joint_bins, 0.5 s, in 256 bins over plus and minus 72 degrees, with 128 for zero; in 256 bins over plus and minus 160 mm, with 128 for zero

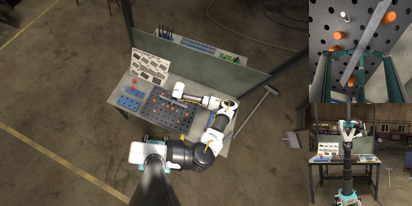R joints 69 40 -103 106 65 -69 95, 516 -139 888, 2 1 -100, 92 -38 2, 14, tips 0 -26 198, 7 5 196, -3 6 197. Torso joints 542. Base. Camera 32 -2 2040, 36 4 -93, 11 -99 0

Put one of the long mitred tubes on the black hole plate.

128 127 128 126 128 129 127 37 128 128 128 128 128 128 128 128 128 129 128 128 128
